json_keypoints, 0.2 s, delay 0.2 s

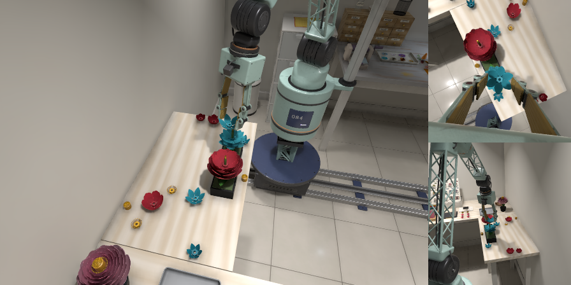R 576 -315 216, 13 -10 -99, -53 -85 1, 71. Base. Camera 1278 -208 788, -69 -17 -70, -23 97 0
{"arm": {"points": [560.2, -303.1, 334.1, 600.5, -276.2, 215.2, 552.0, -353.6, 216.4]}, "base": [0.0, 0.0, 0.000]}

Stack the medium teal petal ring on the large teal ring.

{"arm": {"points": [559.6, -292.3, 333.5, 596.7, -263.6, 215.0, 554.8, -338.7, 214.9]}, "base": [0.0, -0.1, 0.000]}
